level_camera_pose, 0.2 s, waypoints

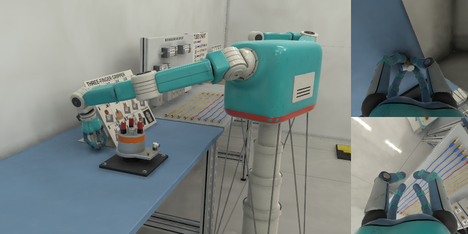R 429 310 1989, 0 100 0, -88 0 48, 26, tips 0 -20 123, 20 0 123, 0 20 123, -20 0 123. L -299 516 1423, 23 95 21, 1 -22 98, 15, tips 0 12 124, 18 0 123, 0 -16 124, -16 0 123. Base. Camera 536, 1 26 96, 100 -3 0
R607577747500600500412500548026t500500500i500500500m500500500r500500500 L425629606523595521501478598015t500500500i500500500m500500500r500500500 B500500500

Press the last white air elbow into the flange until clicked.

R607577747500600500412500548027i501500501 L425629606523595521501478598011t500499499i495500500m500501499r505500500
